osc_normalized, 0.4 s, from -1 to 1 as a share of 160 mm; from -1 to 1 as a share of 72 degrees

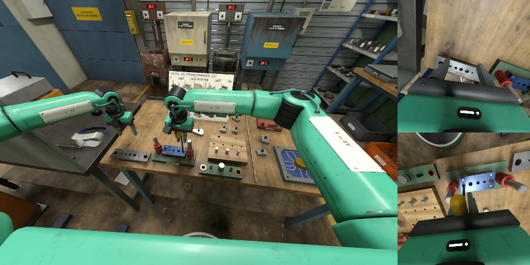R 533 105 149, -2 0 -100, 9 100 0, 19. L 592 398 115, -1 0 -100, 8 -100 0, 68. Base. Head 3 46. Camera 137 7 610, 69 3 -72, 5 -100 0

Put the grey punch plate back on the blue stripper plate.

[-0.001, -0.007, 0.230, 0.005, 0.000, 0.005, 0.79, -0.140, -0.021, -0.006, -0.001, 0.002, 0.348, -0.32, 0.000, 0.000, 0.000, 0.000, 0.000]
